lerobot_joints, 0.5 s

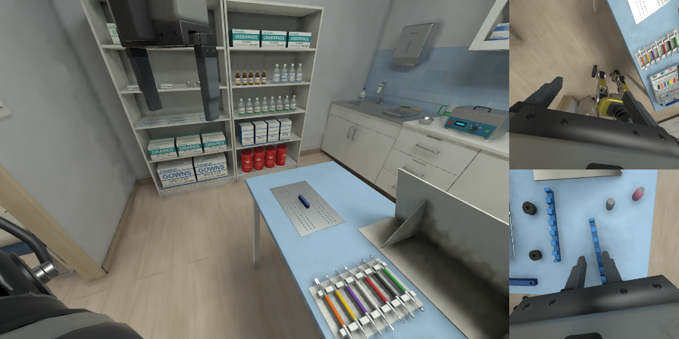R joints 91 81 -125 49 -47 68 -103, 344 -637 70, 15 25 -96, 85 -53 -1, 30. L joints -6 132 42 106 -39 103 -140, 306 263 473, 0 0 -100, 0 -100 0, 110. Torso joints 482. Base. Camera 119 40 535, 74 38 -55, 46 -89 0
{"right_j1.pos": 90.7, "right_j2.pos": 80.8, "right_j3.pos": -125.5, "right_j4.pos": 48.7, "right_j5.pos": -46.8, "right_j6.pos": 67.9, "right_j7.pos": -103.3, "right_grip.pos": 27, "left_j1.pos": -5.8, "left_j2.pos": 132.3, "left_j3.pos": 41.9, "left_j4.pos": 105.6, "left_j5.pos": -39.1, "left_j6.pos": 102.6, "left_j7.pos": -139.7, "left_grip.pos": 100, "t1.pos": 481.9, "forward.pos": 0.0, "left.pos": 0.0, "turn_left.pos": 0.0}

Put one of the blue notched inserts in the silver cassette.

{"right_j1.pos": 85.6, "right_j2.pos": 77.5, "right_j3.pos": -125.5, "right_j4.pos": 44.3, "right_j5.pos": -41.4, "right_j6.pos": 66.2, "right_j7.pos": -106.1, "right_grip.pos": 27, "left_j1.pos": -5.8, "left_j2.pos": 132.4, "left_j3.pos": 41.8, "left_j4.pos": 105.6, "left_j5.pos": -39.1, "left_j6.pos": 102.6, "left_j7.pos": -139.7, "left_grip.pos": 100, "t1.pos": 481.9, "forward.pos": -0.2, "left.pos": -0.1, "turn_left.pos": 0.0}
